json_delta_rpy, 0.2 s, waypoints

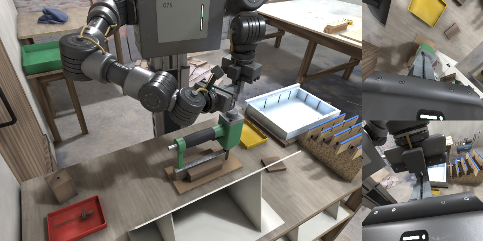R 526 25 307, -48 86 -17, 87 49 0, 3. L 512 52 266, 0 0 -100, 89 45 0, 3. Base. Camera 1093 -322 687, -75 25 -61, 31 95 1

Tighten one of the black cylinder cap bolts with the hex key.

{"right": {"position": {"x": 0.3, "y": 0.6, "z": 0.0}, "rotation": {"roll": 0.0, "pitch": 0.0, "yaw": -1.0}, "grip": 0.00}, "left": {"position": {"x": -0.1, "y": 0.2, "z": -0.3}, "rotation": {"roll": 0.2, "pitch": 0.0, "yaw": -1.2}, "grip": 0.00}}
